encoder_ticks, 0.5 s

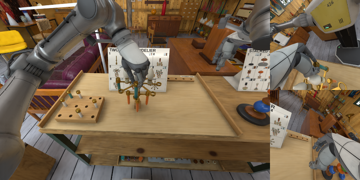R joints 120 91 -103 132 79 -80 90, 562 -341 1113, 0 1 -100, 91 -42 0, 46, tips 13 19 134, 25 82 135, 7 82 135, -11 44 71. L joints 78 43 -36 119 124 -87 -39, 449 11 1084, 10 -10 -99, 71 71 0, 8, tips 16 -34 134, 17 -67 135, 7 -48 68, -11 -47 60. Torso joints 627. Base. Camera 138 2 1332, 74 3 -67, 4 -100 0
3417,3082,881,3555,2946,1142,3074,46,13,19,134,25,82,135,7,82,135,-11,44,71,2939,2541,1644,3401,3454,1057,1603,8,16,-34,134,17,-67,135,7,-48,68,-11,-47,60,627,0,0,2048

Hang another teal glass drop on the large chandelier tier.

3417,3082,881,3556,2945,1142,3074,46,14,19,135,25,82,135,7,82,135,-11,43,70,2862,2537,1605,3450,3380,1089,1580,0,15,-46,130,19,-54,131,7,-48,68,-11,-46,61,627,0,0,2048
